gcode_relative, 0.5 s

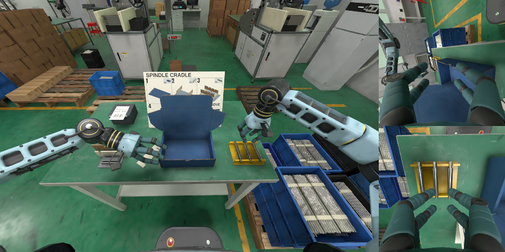R 471 -257 118, 0 0 -100, -1 100 0, 22, tips 19 -19 131, 19 19 131, -19 19 131, -19 -19 131. L 365 107 148, -10 -87 -48, 17 46 -87, 51, tips 19 34 131, 19 -34 131, -19 -34 131, -19 34 131. Base. Head 0 47. Camera 133 0 550, 68 0 -73, 0 -100 0

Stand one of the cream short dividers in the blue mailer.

T1 G91 G1 X0.0 Y0.0 Z0.0 A0.0 B0.0 C0.0 S22.1
T2 G91 G1 X12.5 Y38.9 Z-13.3 A18.9 B-4.2 C-6.2 S51.7
